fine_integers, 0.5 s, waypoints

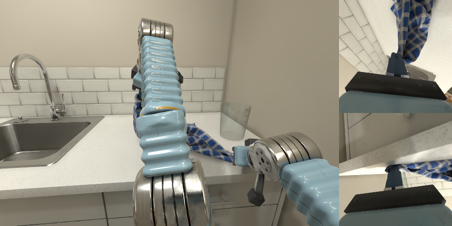R 244 472 931, 22 79 -58, -96 27 0, 0. L -65 611 1108, -20 66 -72, -43 -72 -54, 3. Camera -21 95 1203, 9 95 -29, 100 -9 0
24405,47185,93092,-13814,18169,7195,0,-6544,61139,110810,-23846,4476,4496,270

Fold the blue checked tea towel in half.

24411,47183,92493,-13888,18264,7111,6,-9897,57429,107810,-24835,8961,5694,546
